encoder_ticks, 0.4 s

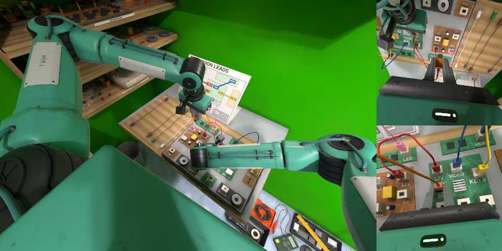R joints 77 -8 -118 95 37 -87 -55, 499 129 71, 66 -7 -75, -11 -99 0, 17. L joints 108 56 -112 126 84 -74 64, 497 240 266, 17 -2 -98, 11 99 0, 17. Torso joints 761. Base. Head 32 50. Camera 121 44 708, 54 34 -77, 53 -85 0
2930,1961,702,3134,2465,1053,1427,17,3273,2683,774,3482,3008,1209,2777,17,761,0,0,2048,2413,2614

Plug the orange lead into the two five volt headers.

2927,1959,700,3128,2463,1054,1427,31,3273,2683,773,3483,3007,1209,2778,0,762,0,0,2048,2413,2613
